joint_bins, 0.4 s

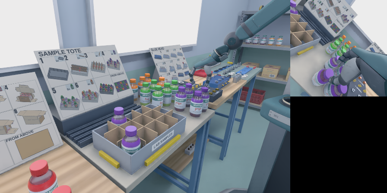R joints 61 -5 140 8 0, 264 -343 153, 0 0 -100, 48 -88 0, 50, tips 15 14 125, 21 80 126, 4 79 125. Torso joints 610. Base. Camera 888 293 412, -42 -83 -37, -90 44 3

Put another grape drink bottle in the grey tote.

128 132 131 119 128 134 128 128 128 128 128 128 128 128 128 128 128 128 128
